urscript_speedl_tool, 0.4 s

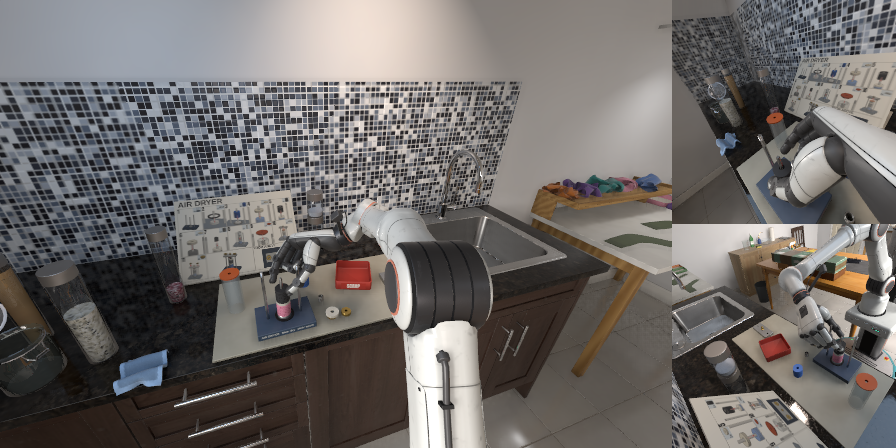R -142 483 590, -48 69 -54, -75 0 67, 28, tips 22 32 176, 22 101 178, 9 62 105, -14 57 94, -30 55 84. Camera 618, 0 46 89, 100 0 0

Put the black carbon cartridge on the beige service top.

speedl(in_tool([-0.017, -0.001, 0.016, 0.00, 0.00, 0.00]), a=5)
rq_move(201)
set_thumb([0.000, 0.000, 0.000])
set_index([0.000, 0.000, 0.000])
set_middle([0.000, 0.000, 0.000])
set_ring([0.000, 0.000, 0.000])
set_little([0.000, 0.000, 0.000])
